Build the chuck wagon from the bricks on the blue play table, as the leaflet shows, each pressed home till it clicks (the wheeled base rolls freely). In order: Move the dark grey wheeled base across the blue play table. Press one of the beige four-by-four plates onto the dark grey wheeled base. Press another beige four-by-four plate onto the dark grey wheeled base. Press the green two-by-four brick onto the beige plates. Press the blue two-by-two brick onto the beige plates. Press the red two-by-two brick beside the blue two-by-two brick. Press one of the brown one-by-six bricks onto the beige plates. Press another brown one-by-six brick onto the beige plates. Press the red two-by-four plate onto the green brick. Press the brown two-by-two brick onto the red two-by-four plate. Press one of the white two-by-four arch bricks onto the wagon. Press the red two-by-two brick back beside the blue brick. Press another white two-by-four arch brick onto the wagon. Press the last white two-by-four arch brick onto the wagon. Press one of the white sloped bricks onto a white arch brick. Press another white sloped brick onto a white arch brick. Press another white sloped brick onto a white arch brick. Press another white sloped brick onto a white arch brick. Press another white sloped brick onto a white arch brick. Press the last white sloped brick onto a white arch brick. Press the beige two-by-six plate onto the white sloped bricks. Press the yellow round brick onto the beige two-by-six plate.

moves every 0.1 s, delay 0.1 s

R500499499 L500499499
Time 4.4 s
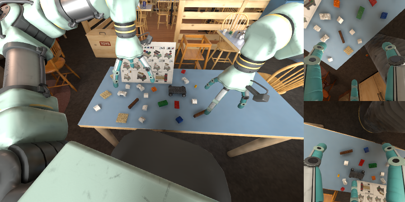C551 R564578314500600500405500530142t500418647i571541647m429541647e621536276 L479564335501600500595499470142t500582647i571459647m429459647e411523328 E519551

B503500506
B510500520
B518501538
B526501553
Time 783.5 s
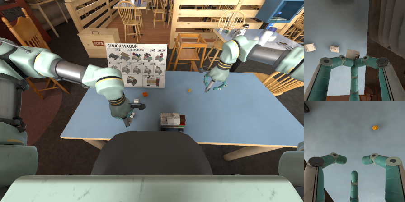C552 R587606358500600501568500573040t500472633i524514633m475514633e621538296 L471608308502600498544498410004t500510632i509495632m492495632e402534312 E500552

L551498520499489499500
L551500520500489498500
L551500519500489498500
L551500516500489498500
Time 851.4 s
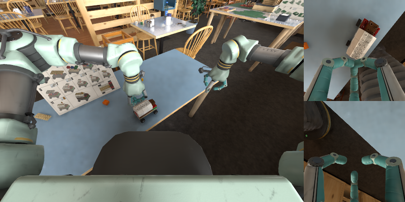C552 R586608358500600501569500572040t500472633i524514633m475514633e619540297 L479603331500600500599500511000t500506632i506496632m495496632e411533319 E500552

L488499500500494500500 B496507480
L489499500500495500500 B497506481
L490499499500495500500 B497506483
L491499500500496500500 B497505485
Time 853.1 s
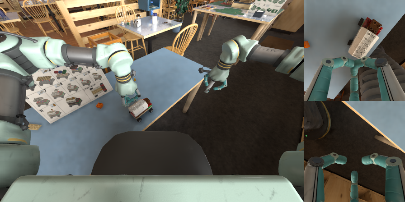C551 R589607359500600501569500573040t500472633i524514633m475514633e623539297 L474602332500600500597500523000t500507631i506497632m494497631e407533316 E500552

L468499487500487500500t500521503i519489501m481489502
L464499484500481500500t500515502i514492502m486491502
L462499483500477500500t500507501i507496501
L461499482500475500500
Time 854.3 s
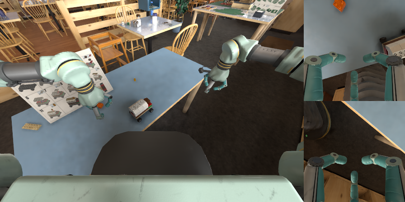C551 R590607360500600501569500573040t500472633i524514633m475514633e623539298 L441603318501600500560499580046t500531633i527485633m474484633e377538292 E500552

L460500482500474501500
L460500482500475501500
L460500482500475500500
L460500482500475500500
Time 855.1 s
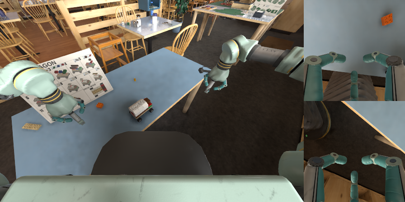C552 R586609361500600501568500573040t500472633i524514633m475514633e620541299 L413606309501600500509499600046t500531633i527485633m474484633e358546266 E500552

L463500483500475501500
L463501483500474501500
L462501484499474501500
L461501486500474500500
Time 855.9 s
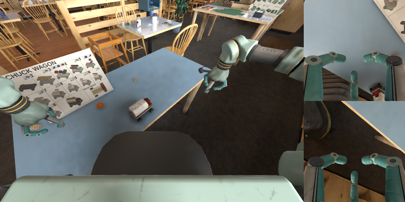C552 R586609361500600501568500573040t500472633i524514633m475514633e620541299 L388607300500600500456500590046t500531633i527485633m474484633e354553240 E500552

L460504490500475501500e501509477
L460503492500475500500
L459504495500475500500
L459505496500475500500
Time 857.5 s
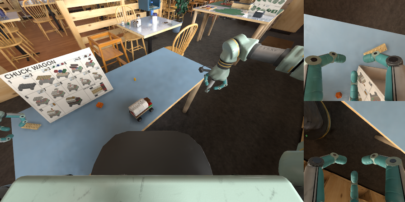C552 R586608361500600501568500573040t500472633i524514633m475514633e620541299 L338616299500600500401500511046t500531633i527485633m474484633e354555229 E500552

L467513516
L469514519
L472515522e501491540
L474515525
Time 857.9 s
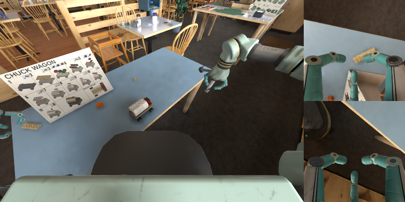C552 R586608361500600501568500573040t500472633i524514633m475514633e620541299 L327620304500600499401501510046t500531633i527485633m474484633e354554238 E500552

L477514526
L480514524e506494545
L484512520
L488508515
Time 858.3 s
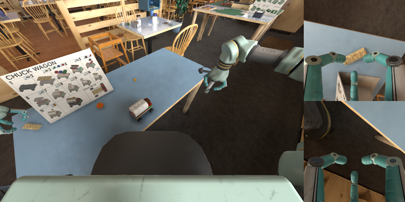C552 R587608357500600501568500573040t500472633i524514633m475514633e622540296 L322626308500600499401501510046t500531633i527485633m474484633e357552247 E500552

L493505509
hold
L499499501
L500498500
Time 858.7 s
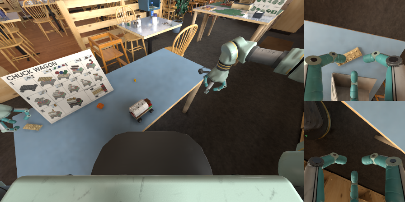C552 R587610358500600501568500573040t500472633i524514633m475514633e622542297 L319630310500600500400500510046t500531633i527485633m474484633e359554254 E500552

hold
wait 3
L502498499
L503497498
hold
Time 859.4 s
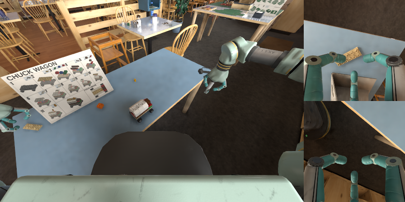C552 R587610358500600501568500573040t500472633i524514633m475514633e622542297 L319630310500600500400500510046t500531633i527485633m474484633e359554255 E500552

hold
hold
hold
L501504499
L501510499
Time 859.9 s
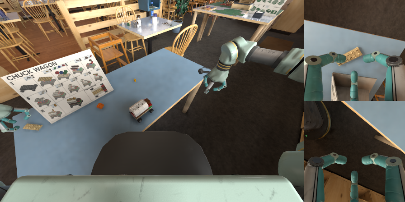C552 R587610358500600501568500573040t500472633i524514633m475514633e622542297 L319630310500600500400500510046t500531633i527485633m474484633e359554254 E500552

L501516499
L501518498
L501518498
L501518498
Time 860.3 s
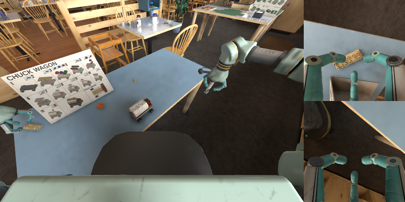C552 R587610358500600501568500573040t500472633i524514633m475514633e622542297 L319635310500600500400500510046t500531633i527485633m474484633e359555255 E500552

L501518498
L501517499500501501500
L501511499
hold
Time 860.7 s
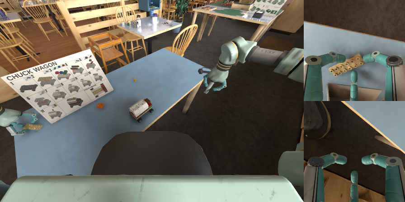C552 R587610358500600501568500573040t500472633i524514633m475514633e622542297 L319641310500600500401500510046t500531633i527485633m474484633e359557257 E500552

L501501499
hold
hold
hold
L501498500
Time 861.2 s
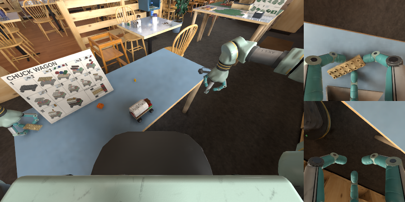C552 R587610358500600501568500573040t500472633i524514633m475514633e622542297 L319642310499600500401499511046t500531633i527485633m474484633e360558257 E500552

L500498501
hold
hold
hold
hold
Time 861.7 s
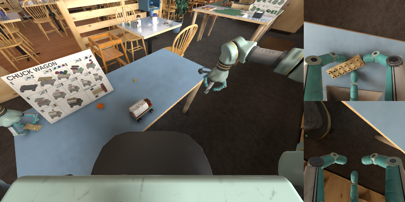C552 R587610358500600501568500573040t500472633i524514633m475514633e622542297 L319642310499600500401499511046t500531633i527485633m474484633e360558258 E500552

L501497500t500493500i493504500m507505500
Lt500489500i491505500m509506500
Lt500494500i495503500m504503500
Lt500501499
Lt500500498i496502497m504502497
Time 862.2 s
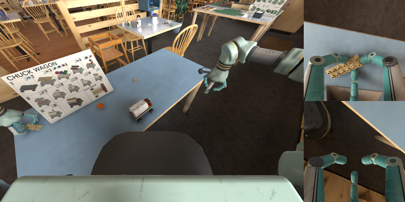C552 R587610358500600501568500573040t500472633i524514633m475514633e622542297 L319642311499600500401499511033t500524634i522488634m478488634e360558258 E500552

Lt500497498i493503496m507503496
Lt500496498i493503496
hold
Lm508503496
Lt500498499
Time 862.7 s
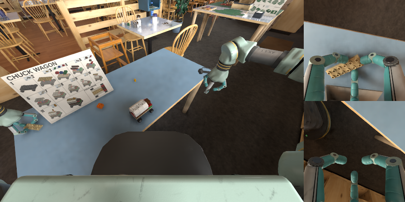C552 R587610358500600501568500573040t500472633i524514633m475514633e622542297 L319642311499600500401499511033t500524632i522488633m478488633e360558258 E500552

hold
Li492503496
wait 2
L501495499
L501493499
L501491499
L501490499
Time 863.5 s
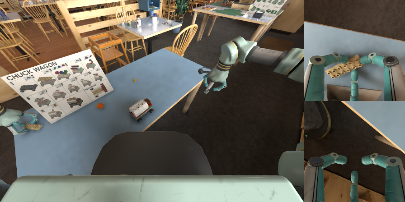C552 R587610358500600501568500573040t500472633i524514633m475514633e622542297 L319641311499600500401499511033t500524632i522489633m478489633e360558258 E500552

L501490499
L501490499
hold
hold
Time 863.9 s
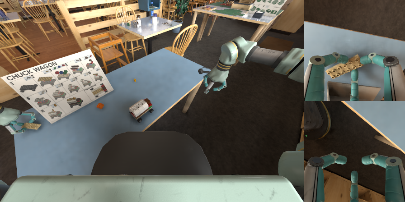C552 R587610358500600501568500573040t500472633i524514633m475514633e622542297 L319639311499600500401499511033t500524632i522489633m478489633e360557257 E500552

hold
hold
L501491499i492502496
L502484498
L507476492
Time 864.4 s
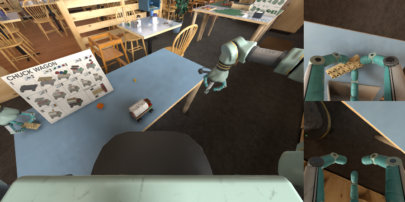C552 R587610358500600501568500573040t500472633i524514633m475514633e622542297 L319638311499600500401499511033t500524632i522489633m478489633e359556257 E500552

L513473484m508502496
L521473474
L527476466
L532479463500503500500
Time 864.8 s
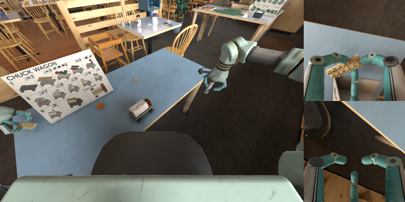C552 R587610358500600501568500573040t500472633i524514633m475514633e622542296 L322631307499600500401499511033t500524632i522489633m478489633e357554248 E500552

L536481463500507500500
L540482467500513500500
L544483472500518499500
L548485479500521499500e502504469
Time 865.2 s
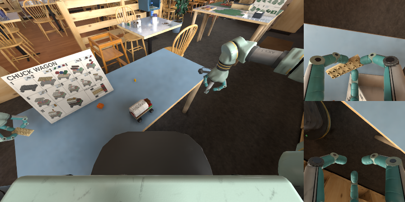C552 R582605360500600501568500573040t500472633i524514633m475514633e616537299 L327620298498600500401498517033t500524632i522489633m478489633e351549232 E500552

L552487487500523499500
L554488495500523500500
L555489501500523500500
L555490504500523500500
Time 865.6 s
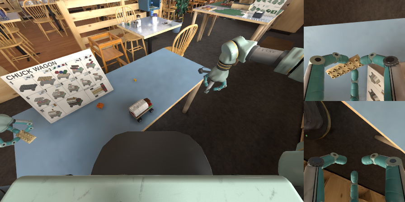C552 R582605360500600501568500573040t500472633i524514633m475514633e616537299 L342616293499600501408499539033t500524632i522489633m478489633e351549223 E500552

L555491506500524500500
L555491507499524499500
L555490508499523499500
L555490508500523499500
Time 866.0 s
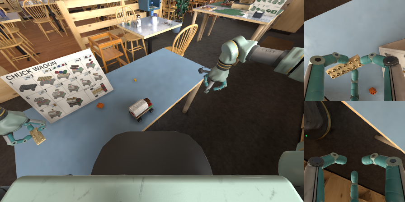C552 R586610361500600501568500573040t500472633i524514633m475514633e620542300 L363618298498600501421498562033t500524632i522489633m478489633e354553228 E500552

L555491508500523500500
L556491508500523500500
L557491509500523500500m509502495
L556490509500523499500
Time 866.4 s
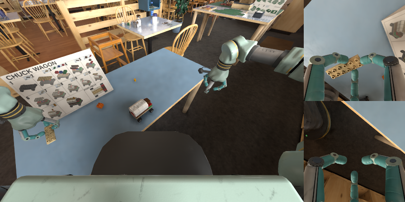C552 R586610361500600501568500573040t500472633i524514633m475514633e620542300 L380616301499600501439499579033t500524632i522489633m478489633e354553235 E500552

L555490509500523499500m509502496e503494544
L554490509500523499500i491502495
L554490509500523500500e508490550
Re499501502 L554491509500523500500
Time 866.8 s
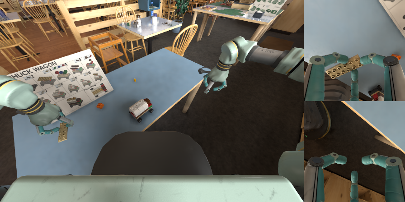C552 R582605360500600501568500573040t500472633i524514633m475514633e616536299 L393608302499600501460499592033t500524632i522489633m478489633e351547245 E500552

L554492510500523500500i492501496e514490557
Re498504501 L554493512500523500500
L555494515500523499500i491501496e523488562
Re498504501 L554496517500523499500
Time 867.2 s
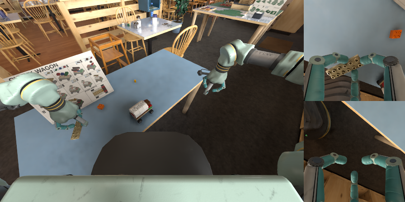C552 R590614359500600501568500573040t500472633i524514633m475514633e624545298 L418615305499600501484499599033t500524632i522489633m478489633e362553262 E500552

L553495520500523499500e532487562
L552498522500523500500
L551498523501523500500
L550499524501523500500t500499500m509501496
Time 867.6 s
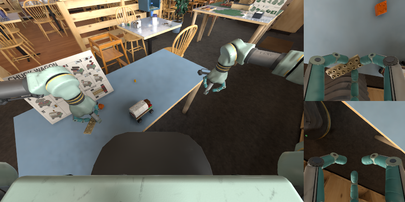C552 R582607360500600501568500573040t500472633i524514633m475514633e616539298 L427607311500600501509499600033t500523632i522488633m478488633e363544282 E500552

L550499524501523500500
L549500525500523500500
L549500526500523499500
L549500525500523499500
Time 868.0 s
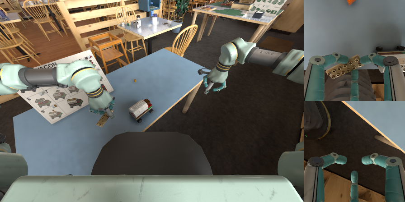C552 R586612358500600501568500573040t500472633i524514633m475514633e620543296 L446612318499600502534499594033t500523632i522488633m478488633e380546297 E500552

L548499525500523499500
L548498524501524500500
L548498524501523500500
L549499524501519500500
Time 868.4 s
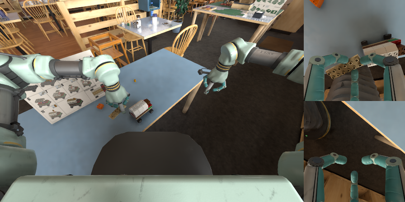C552 R586612358500600501568500573040t500472633i524514633m475514633e620543296 L461612326500600501556499583033t500523632i522488633m478488633e394545309 E500552

L549501524501514499500
L547502523501509499500
L542503520
L532507514
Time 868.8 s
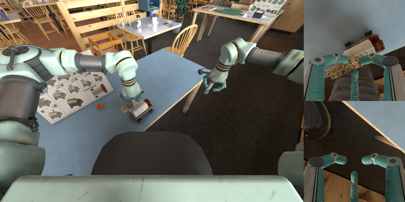C552 R586612358500600501568500573040t500472633i524514633m475514633e620543296 L477612334500600501570499571033t500523632i522488633m478488633e409545317 E500552

L520510508
L510509503
hold
hold
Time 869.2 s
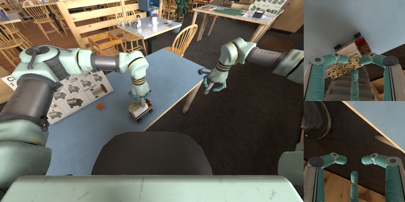C552 R586612357500600501568500573040t500472633i524514633m475514633e620543296 L485615338501600502572498570033t500523632i522488633m478488633e417547320 E500552

hold
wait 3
L498499500
L497499500
hold
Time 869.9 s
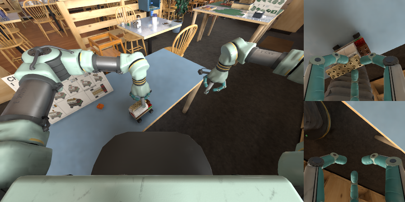C552 R586612358500600501568500573040t500472633i524514633m475514633e620543296 L486616338501600502572498570033t500523632i522488633m478488633e417547320 E500552

hold
hold
L499499499
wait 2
L499501499
L499502499m509501495
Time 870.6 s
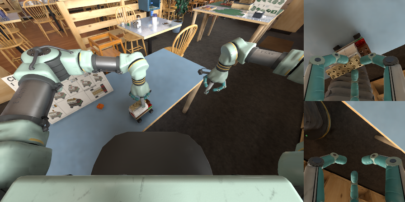C552 R586612357500600501568500573040t500472633i524514633m475514633e620543296 L485616338501600502572498570033t500523632i522488633m478488633e417547320 E500552

L499503499
L498503499500500499500
L499503499i491501496
L499503499
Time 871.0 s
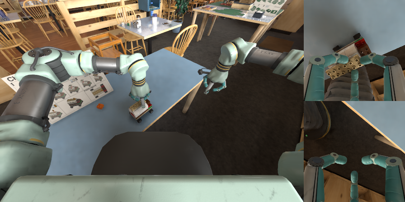C552 R586612357500600501568500573040t500472633i524514633m475514633e620543296 L485617338501600502572498570033t500523632i522488633m478488632e417548320 E500552

hold
hold
Lm509501496
hold
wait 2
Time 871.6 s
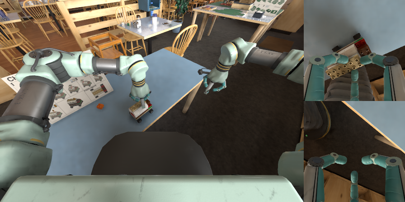C552 R586612357500600501568500573040t500472633i524514633m475514633e620543296 L485618338502600502572498570033t500523632i522488633m478488632e417549320 E500552

hold
hold
L499499499
hold
L499500499
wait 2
L500500499
hold
L500501499
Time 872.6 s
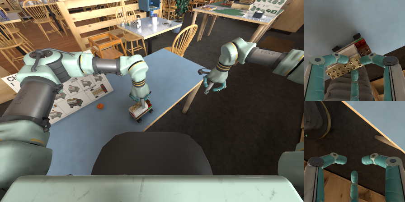C552 R586612357500600501568500573040t500472633i524514633m475514633e620543296 L485618338502600502572498570033t500523632i522488633m478488632e417549320 E500552

hold
L499501499
hold
L498502498
L499499499
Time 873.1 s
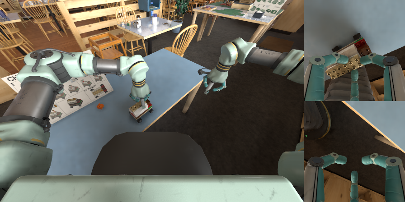C552 R586612358500600501568500573040t500472633i524514633m475514633e620543296 L485619338502600502572497570033t500523632i522488633m478488632e417549320 E500552

hold
hold
hold
hold
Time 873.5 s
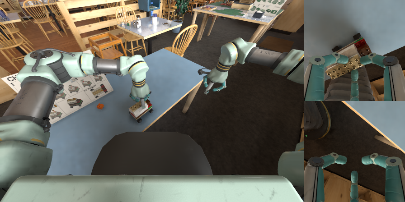C552 R586612358500600501568500573040t500472633i524514633m475514633e620543296 L485619338502600502572498570033t500523632i522488633m478488632e417549320 E500552

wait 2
L499500498
hold
L499501498
hold
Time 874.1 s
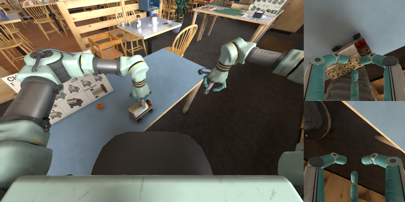C552 R586612358500600501568500573040t500472633i524514633m475514633e620543296 L485619338502600502572497570033t500523632i522488633m478488632e417549320 E500552

L499502498
hold
L499502499
hold
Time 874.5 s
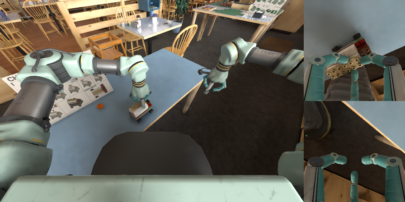C552 R586612358500600501568500573040t500472633i524514633m475514633e620543296 L485619338502600502572497570033t500523632i522488633m478488632e417549320 E500552

hold
hold
hold
L498501499
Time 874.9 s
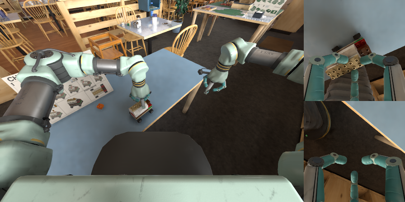C552 R586612358500600501568500573040t500472633i524514633m475514633e620543296 L485619338502600502572497570033t500523632i522488633m478488632e417549320 E500552

L498499499
hold
hold
L499499499
